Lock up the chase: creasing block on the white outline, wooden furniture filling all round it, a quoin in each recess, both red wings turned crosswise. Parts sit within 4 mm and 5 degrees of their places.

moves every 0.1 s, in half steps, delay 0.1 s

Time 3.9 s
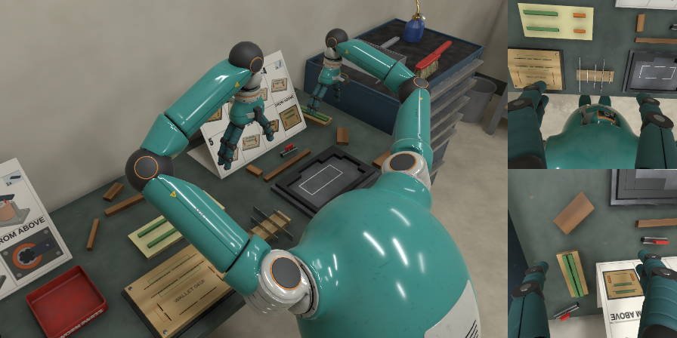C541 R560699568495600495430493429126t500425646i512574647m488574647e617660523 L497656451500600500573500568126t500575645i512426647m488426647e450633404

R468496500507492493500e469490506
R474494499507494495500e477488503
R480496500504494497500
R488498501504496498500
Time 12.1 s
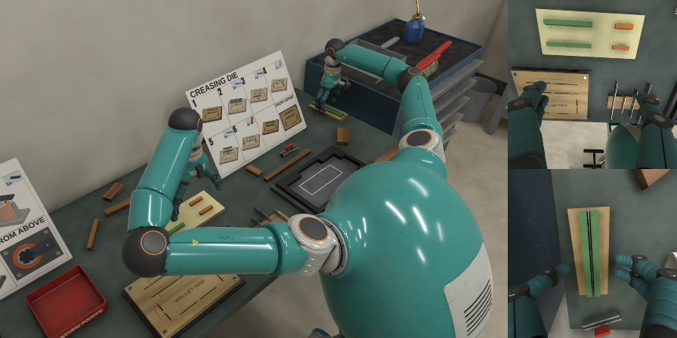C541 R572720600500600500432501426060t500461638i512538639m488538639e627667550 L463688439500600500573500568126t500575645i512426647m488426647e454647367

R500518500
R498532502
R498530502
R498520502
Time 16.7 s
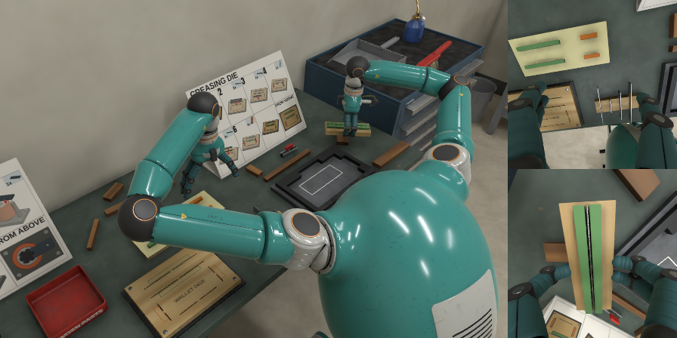C541 R582710545500600500491500400050t500465634i512532631m488532631e652663529 L472688456500600500587500549126t500575645i512426647m488426647e447647387

B497502487
hold
hold
hold
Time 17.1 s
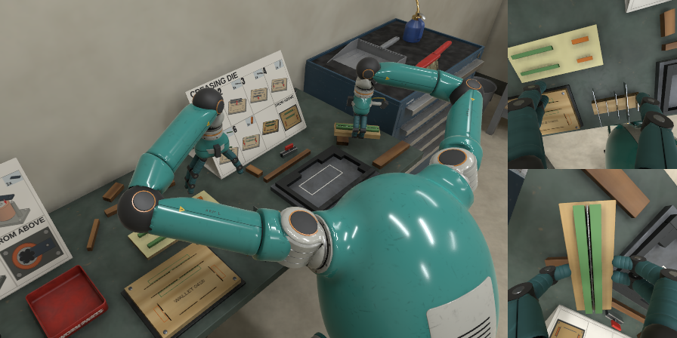C541 R587710543500600500487500401050t500465634i512532631m488532631e659663523 L474688459500600500589500546126t500575645i512426647m488426647e446647392

hold
hold
hold
hold
R484500480500490500500
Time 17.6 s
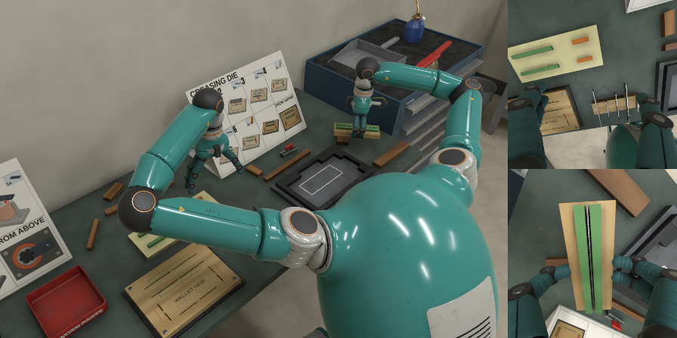C541 R587710543500600500487500401050t500465634i512532631m488532631e659663523 L474688459500600500589500546126t500575645i512426647m488426647e446647392

R467502458500480500500
R449502435500464500500
R436500418500450500500
R426500410500442500500
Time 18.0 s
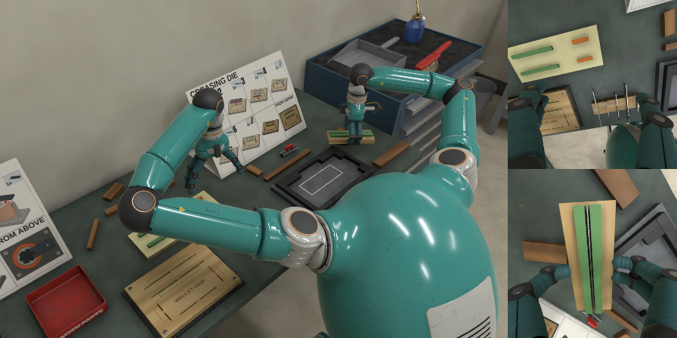C541 R579711532500600500508500400050t500465634i512532631m488532631e654664525 L474688459500600500589500546126t500575645i512426647m488426647e446647392

R423502408500440500500
R427502406498440500500
R433502409498442500500e410498509
R441508420500454500500t500517493i500490498m500490498e419500504
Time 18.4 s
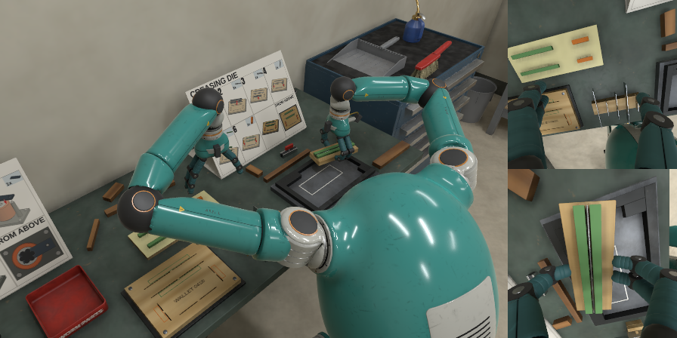C541 R561711510501600500556500417050t500465634i512532631m488532631e631665530 L474688459500600500589500546126t500575645i512426647m488426647e446647392

R453516436500466502500
R473526460498482502500
R490530485
R498522496500500500500
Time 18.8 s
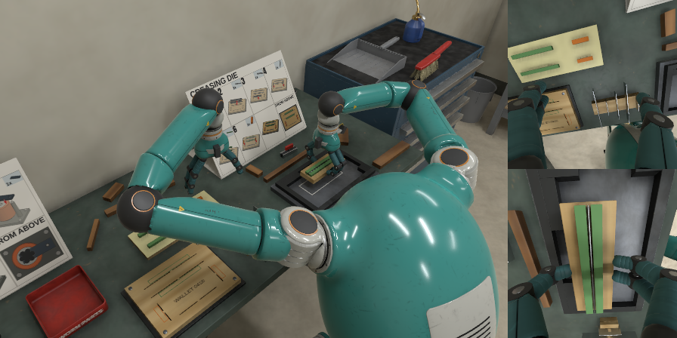C541 R554716500500600500568500427050t500466633i512533632m488533632e622668530 L474688459500600500589500546126t500575645i512426647m488426647e446647392

R500510500
hold
hold
hold
R502508498498500498500
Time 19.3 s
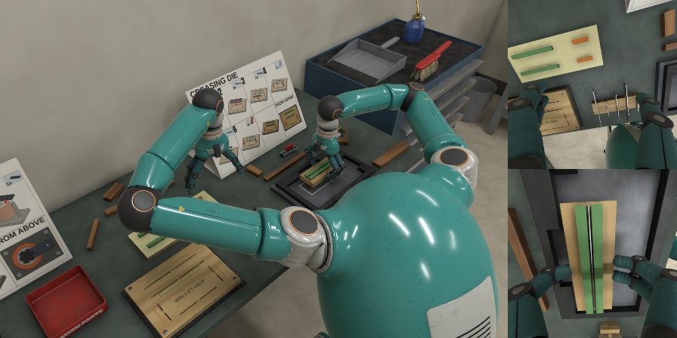C541 R554718500500600500568500427050t500466633i512533632m488533632e622669530 L474688459500600500589500546126t500575645i512426647m488426647e446647392

R502516496
R500520498498500498500
R500518498
R500512500
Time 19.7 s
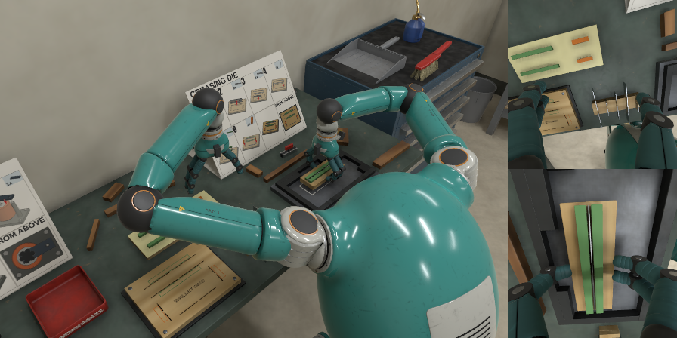C541 R554721500502600499568498427050t500466633i512533632m488533632e621671530 L474688459500600500589500546126t500575645i512426647m488426647e446647392

R498506500
hold
R500500498
hold
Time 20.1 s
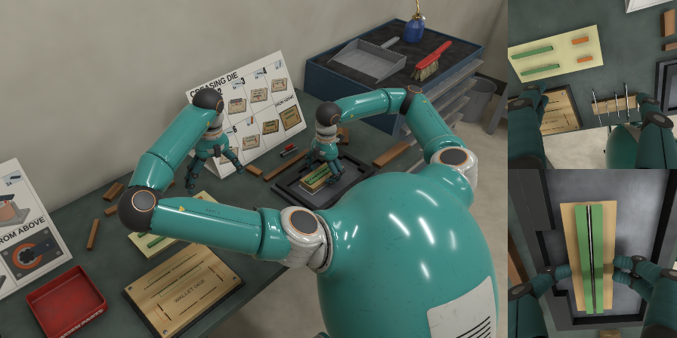C541 R554723500502600499568498427050t500466633i512533632m488533632e621672530 L474688459500600500589500546126t500575645i512426647m488426647e446647392

hold
hold
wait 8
Rt500512496i500491498m500491498 L481508506500488500500t500496500i500504500m500504500
R500498500t500504499i500497500m500497500 L460516513500474500500t500488500i500512500m500512500
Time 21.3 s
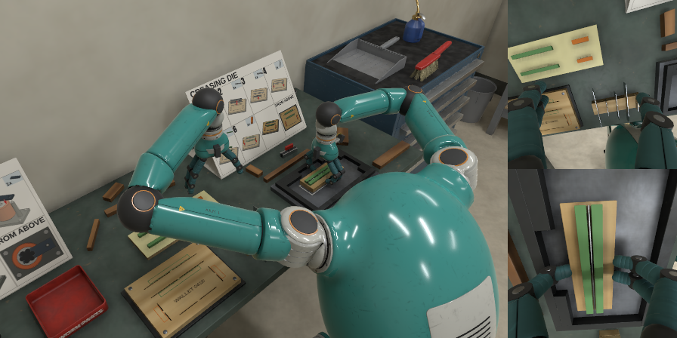C541 R554723499502600499568498427050t500466633i512533632m488533632e621672530 L473688460500600500587500549126t500574646i512427647m488427647e446647392

R500496500t500499501i500501501m500501501 L439524523500456500500t500488500i500512500m500512500
R500488502t500499502i500502503m500502503 L422528529500440500500t500490500i500511500m500511500
R505466505t500498504i500502504m500502504 L416532530500432500500t500493500i500511500m500511500
R515440508502502500500i500501503 L418530528500428500500t500495500i500511500m500511500
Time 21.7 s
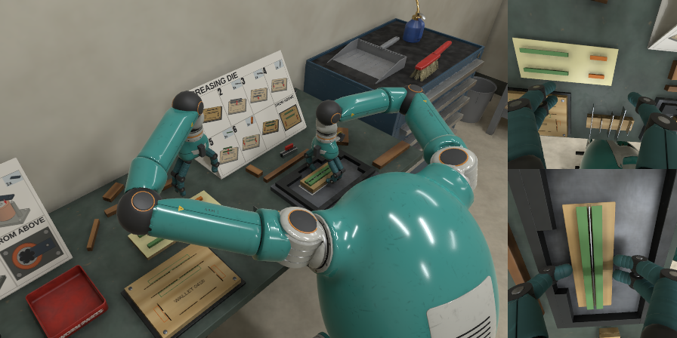C541 R555719500502600499568498427055t500464636i512536636m488536636e622670530 L457694465501600500560500580100t500560646i512443647m488443647e445650393

R538420519502502502500t500499501 L418528526500426502500t500495500i500511500m500511500
R562410534 L416528528500424502500t500494500i500511498m500511498
R583416544t500499499 L418528528502426502500t500492499i500511493m500511493
R595428550500498500500t500499499e614444474 L418530528502426502500t500491499i500512487m500512487e501508512
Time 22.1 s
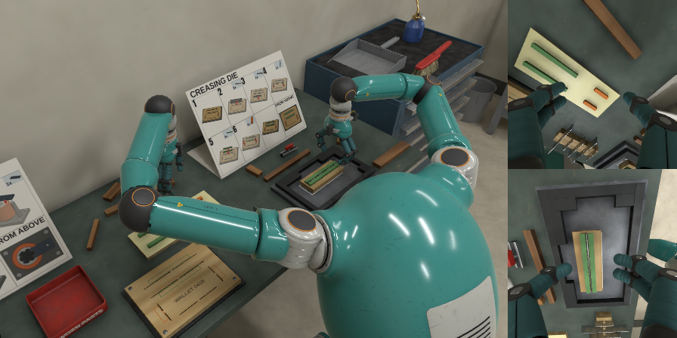C541 R567701506500600500568500426057t500463637i512536637m488536637e636661529 L439700471501600500507500600078t500553646i512458644m488458644e444653398

R600432555e617448464 L416530530500426502500t500491497i500512486m500512486
R598434554500500500500e602466460 L417530532500428502500t500491494i500511491m500511491
R592438552 L420542530500432502500t500491491i500511496m500511496
R585440547 L426550527502440502500t500488488i500508499m500508499
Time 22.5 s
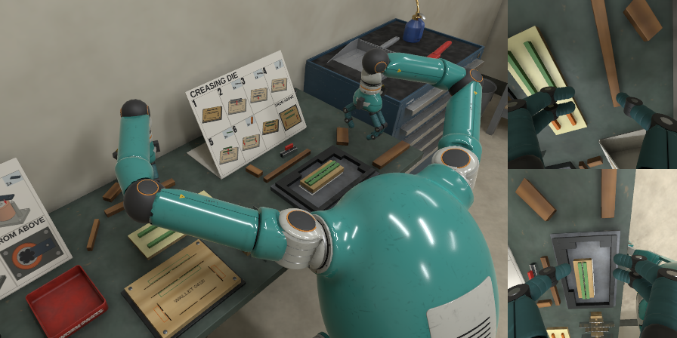C541 R588686518499600500568500427057t500462636i512536637m488536637e659652520 L420708478501600500454501589051t500540640i512473631m488473631e445656408

R574450537 L449560518502460500500t500489490
R561458528 L473558509500482500500t500492494
R542472519 L489544505500496502500t500494498
R525484511 L498528504t500495500
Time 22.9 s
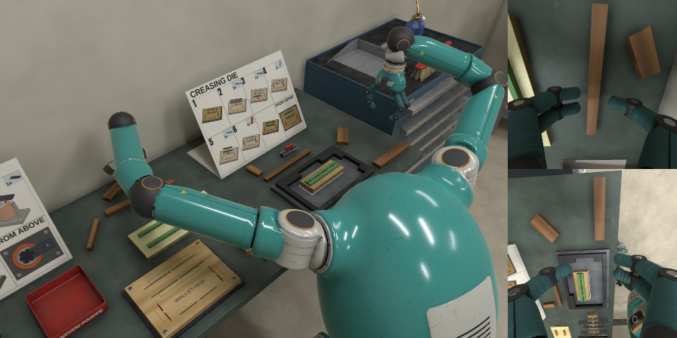C541 R602677524499600500568500427057t500462636i512536637m488536637e669650514 L413720480501600500438501578034t500528630i512477631m488477631e445661413

R509494505 L500514502t500497500
Lt500497500
hold
R500500500
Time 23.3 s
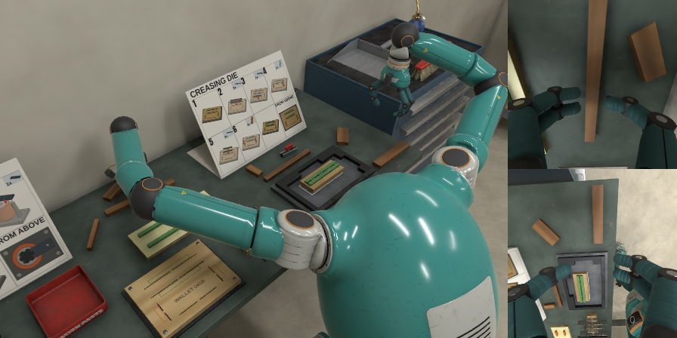C541 R603676525500600500568500427057t500462636i512536637m488536637e670650514 L413722481500600500438500578030t500524630i512477631m488477631e444662413

L500502498
L498516500
L496528500
L498526500
L500516500
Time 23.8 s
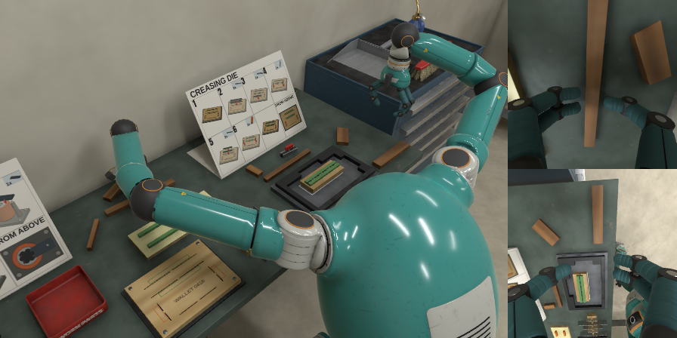C541 R603676525500600500568500427057t500462636i512536637m488536637e670650514 L412726481500600500438500578029t500524630i512477631m488477631e444664413

L500508502
hold
hold
hold
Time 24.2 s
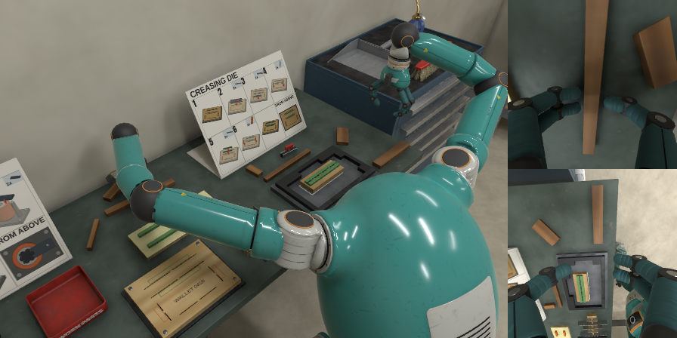C541 R603676525500600500568500427057t500462636i512536637m488536637e670650514 L412727481500600500438500579029t500524630i512477631m488477631e444664413

Lt500496500i500505500m500505500
hold
Lt500496500i500505500m500505500
Lt500497500i500505500m500505500
Lt500497500i500505500m500505500
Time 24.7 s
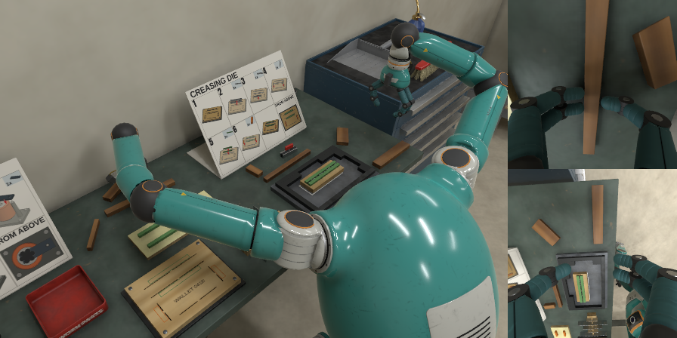C541 R603676525500600500568500427057t500462636i512536637m488536637e670650514 L412727481500600500438500579020t500520630i512482631m488482631e444664413

Lt500497500i500505500m500505500
Lt500500499i500501499m500501499
Lt500498497i500502498m500502498
hold
Lt500497498i500503499m500503499
L500498500t500497500
L500490500
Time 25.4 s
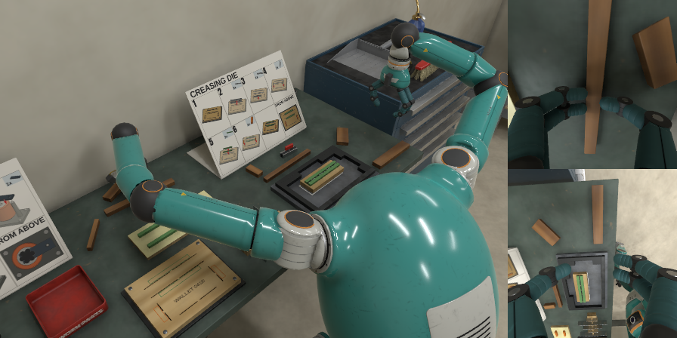C541 R603676525500600500568500427057t500462636i512536637m488536637e670650514 L412727481500600500438500579015t500518629i512486630m488486630e444664413

L502470498t500496499i500503499m500503499
L506446499t500495498i500504499m500504499
L528430499t500494497e503468490
L562426502i500505498m500505498e504458480
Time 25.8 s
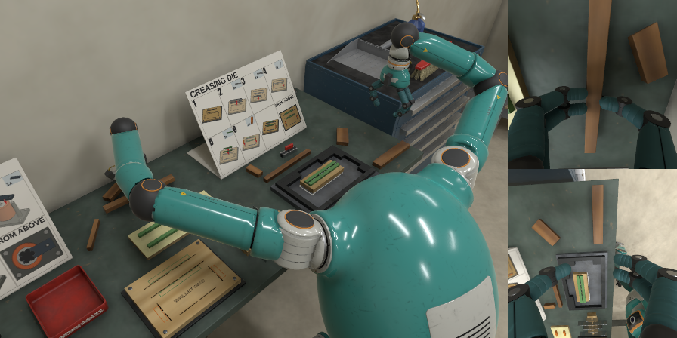C541 R603676525500600500568500427057t500462636i512536637m488536637e670650514 L413719481500600500438500579015t500518630i512486631m488486631e445660412

L592438505500498500500t500493496i500506497m500506497
L614468508t500492496
L622492505
L625500503498498498500
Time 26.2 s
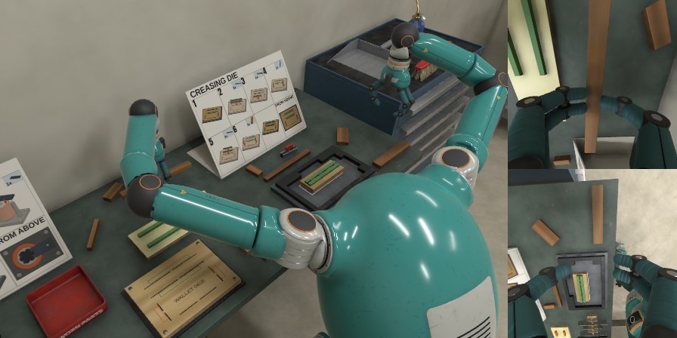C541 R603676525500600500568500427057t500462636i512536637m488536637e670650514 L431708482499600500437499578015t500518630i512486631m488486631e445655408

L625500503
L625500503500498498500
L627500503500498498500
L624500505500498498500e510488535
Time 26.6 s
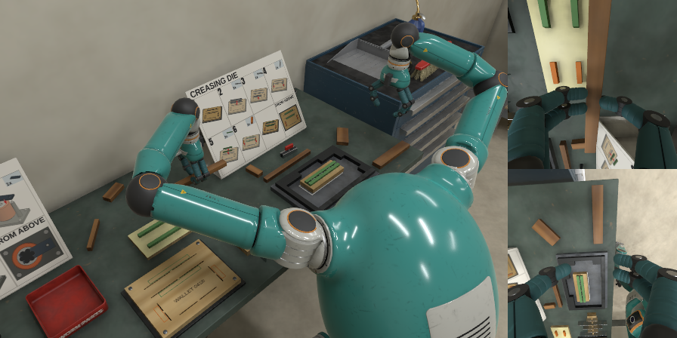C541 R603676525500600500568500427057t500462636i512536637m488536637e670650514 L462708482499600500436499577015t500518630i512486631m488486631e446653410

L624500505500498498500e515482544
L625500503
L625500503498498498500
L624498505498496498500
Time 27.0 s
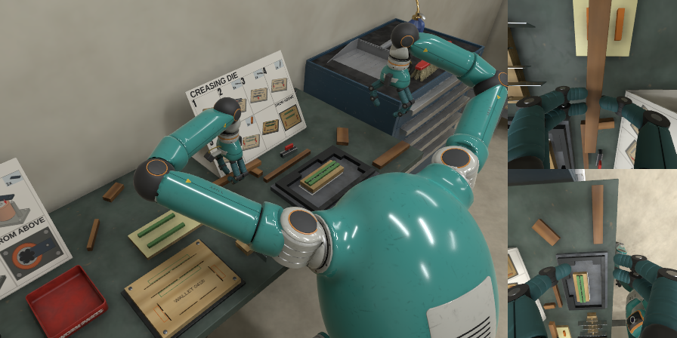C541 R603676525500600500568500427057t500462636i512536637m488536637e670650514 L490708483500600500435499576015t500518630i512486631m488486631e450650422

L624498507
L626498507
L626500505500498500500e558482584
L626500505e568480583
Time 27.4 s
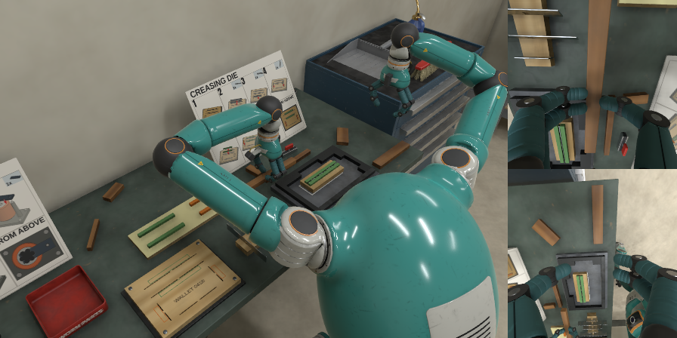C541 R603676525500600500568500427057t500462636i512536637m488536637e670650514 L514708484500600500434500575015t500518630i512486631m488486631e457649436

L623500503500498498500e573484577
L621500503e580486572
L623500503500498498500
L623504503
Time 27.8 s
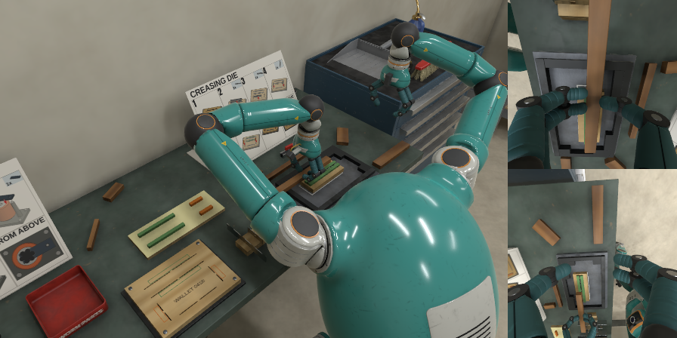C541 R603676525500600500568500427057t500462636i512536637m488536637e670650514 L541708485500600500433500574015t500518630i512486631m488486631e474644453

L610510505
L584524504
L552532502502498498500
L520532500
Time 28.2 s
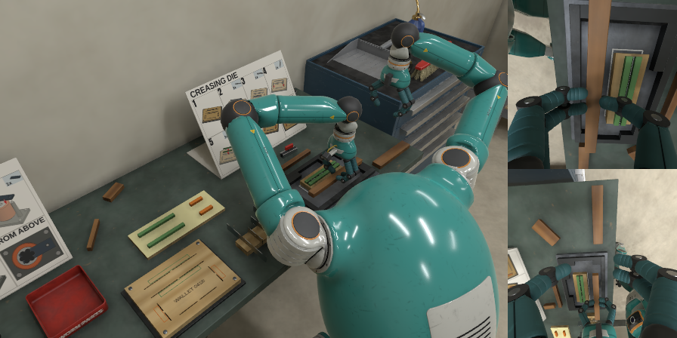C541 R603676525500600500568500427057t500462636i512536637m488536637e670650514 L565711486500600499432500574015t500518630i512486631m488486631e493644466

L502524500
L498514500
L500504500
hold
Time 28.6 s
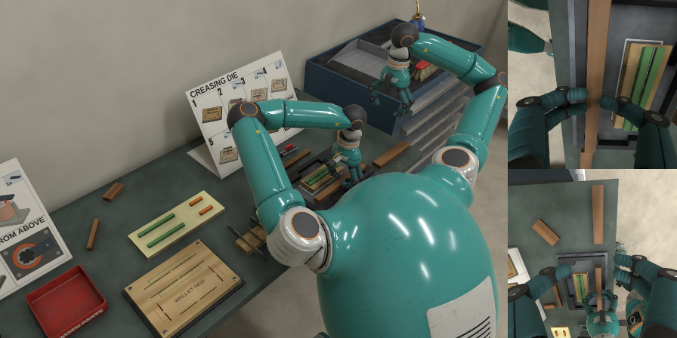C541 R603676525500600500568500427057t500462636i512536637m488536637e670650514 L567716486500600500432500573015t500518630i512486631m488486631e495647467

L500500500
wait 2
L500506500502502498500
L500512500502502496500
L498512500502500496500
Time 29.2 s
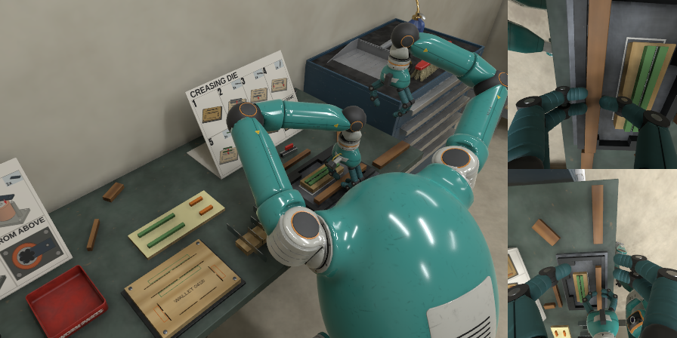C541 R603676525500600500568500427057t500462636i512536637m488536637e670650514 L567718486502600501432500574015t500518630i512486631m488486631e494648467

L496508498
L498508496498500502500
L502512498498500504500
L504514500498500504500
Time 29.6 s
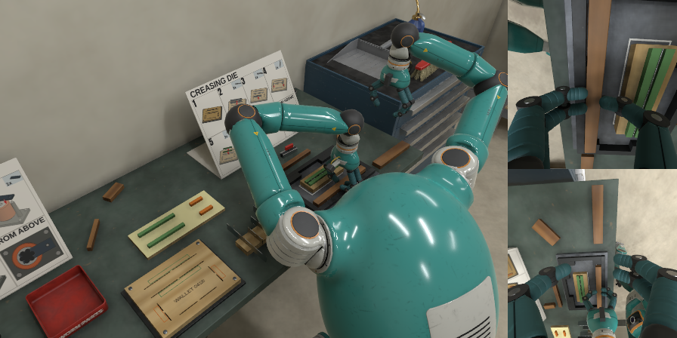C541 R603676525500600500568500427057t500462636i512536637m488536637e670650514 L567720485501600501432500573015t500518630i512486631m488486631e495649468

L502512500498500504500
hold
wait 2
Lt500496498i500503499m500503499
L500496500t500499500i500501500m500501500
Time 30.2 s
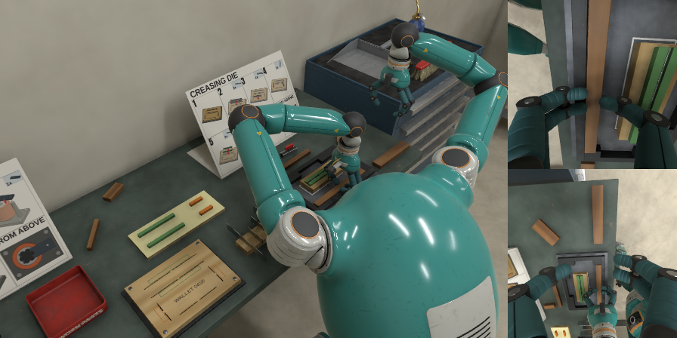C541 R603676525500600500568500427057t500462636i512536637m488536637e670650514 L567722485500600500432500573015t500518630i512486631m488486631e496650469

L500494500t500502500i500498500m500498500
L498490500t500503500i500497500m500497500
L492472501500506500500t500505500i500494500m500494500
L479452506500514500500t500507500i500491500m500491500
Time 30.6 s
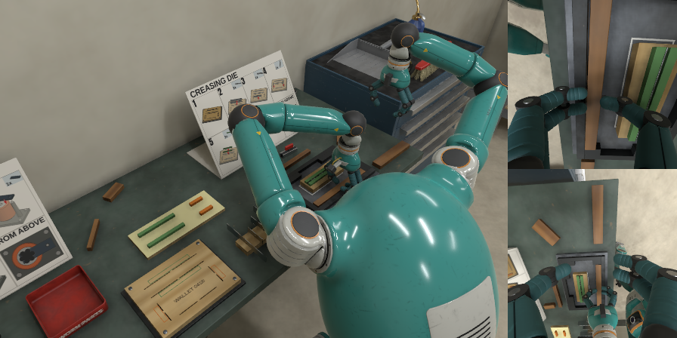C541 R603676525500600500568500427057t500462636i512536637m488536637e670650514 L567720485500600500433500574019t500520630i512484631m488484631e495648468

L449448518500530500500t500505499
L422458529498546500500
L409476533500556500500
L403492535500562500500
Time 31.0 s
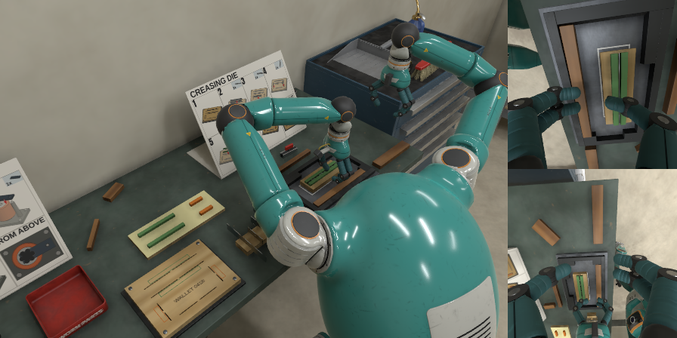C541 R603676525500600500568500427057t500462636i512536637m488536637e670650514 L557710489500600500450500586032t500525630i512477631m488477631e487647463

L405500535500566500500
L405502537500568500500
L405500535500566502500e454514466
L405500535502566502500
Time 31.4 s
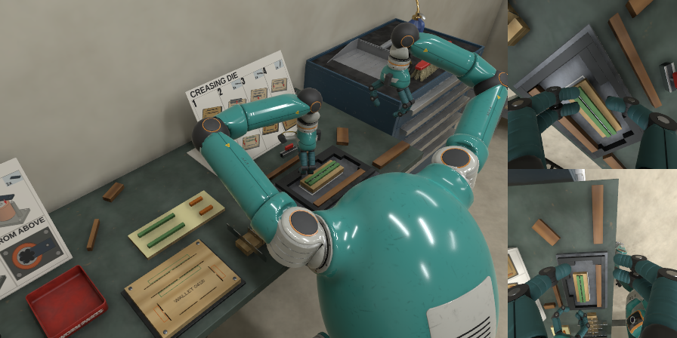C541 R603676525500600500568500427057t500462636i512536637m488536637e670650514 L533709498501600500502500600033t500526629i512476631m488476631e470653454

L403498538502566500500
L398500542500564500500
L402512540500558502500
L413526534500548502500
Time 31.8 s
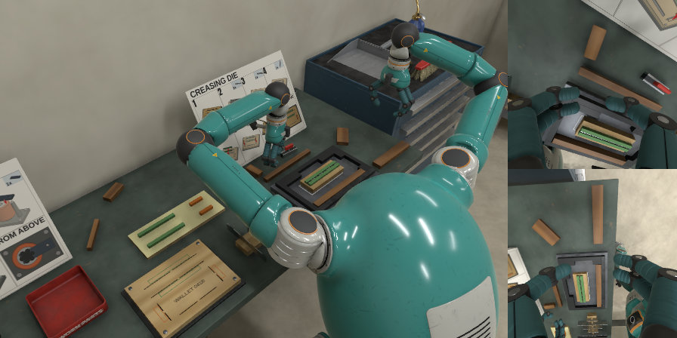C541 R603676525500600500568500427057t500462636i512536637m488536637e670650514 L511709506500600500548500588033t500526629i512476631m488476631e463657448

L441542523502530500500
L470552512502514500500
L489546507
L500530502
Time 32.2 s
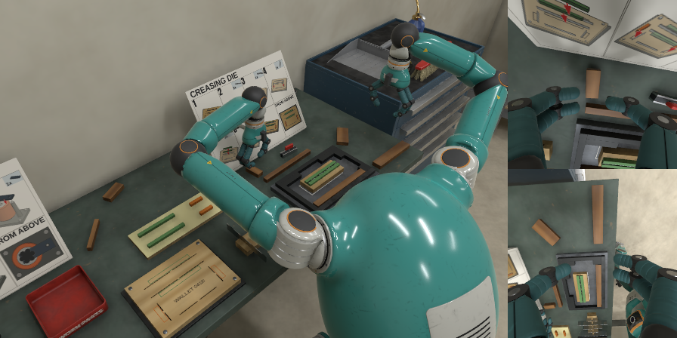C541 R603676525500600500568500427057t500462636i512536637m488536637e670650514 L500719511500600500564500577033t500526629i512476631m488476631e461663447

L502514500
hold
hold
L502516500
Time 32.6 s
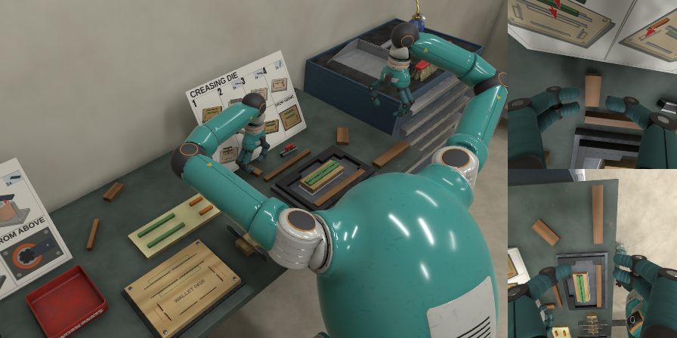C541 R603676525500600500568500427057t500462636i512536637m488536637e670650514 L500721511500600500564500576033t500526629i512476631m488476631e461664447

L504530500500498500500
L504528500
L502516500
L500508500
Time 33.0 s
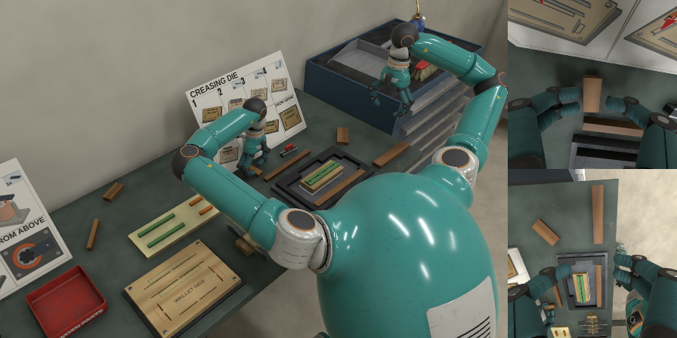C541 R603676525500600500568500427057t500462636i512536637m488536637e670650514 L501726511500600500564500577033t500526629i512476631m488476631e461666448

hold
hold
hold
Lt500494500i500506499m500506499
hold
